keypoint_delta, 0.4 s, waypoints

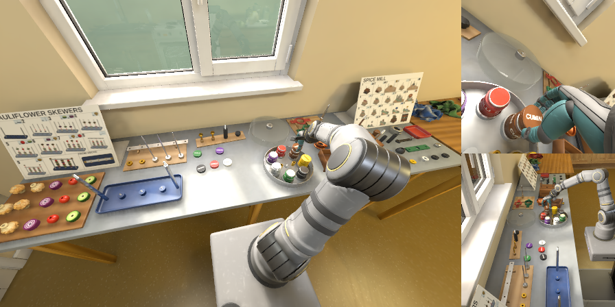R 330 546 524, 0 100 0, 23 0 97, 38, tips 13 12 105, 18 64 105, 3 62 105. Base. Camera 636, 0 75 66, 100 0 0

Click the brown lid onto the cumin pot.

R501518501503500514497500487t502527494i499484496m501490497 B500500500
